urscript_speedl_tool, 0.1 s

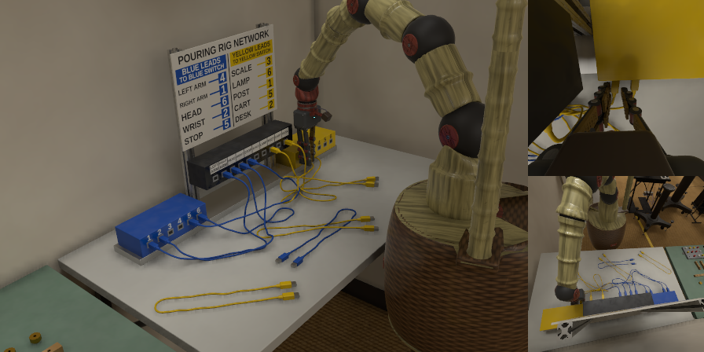R 106 803 1742, 0 100 0, 65 0 76, 21. Base. Camera 864, -2 44 90, 100 6 0

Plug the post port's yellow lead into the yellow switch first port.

speedl(in_tool([0.000, 0.000, 0.000, 0.00, 0.00, 0.00]), a=5)
rq_move(215)
set_base([0.000, 0.000, 0.00])
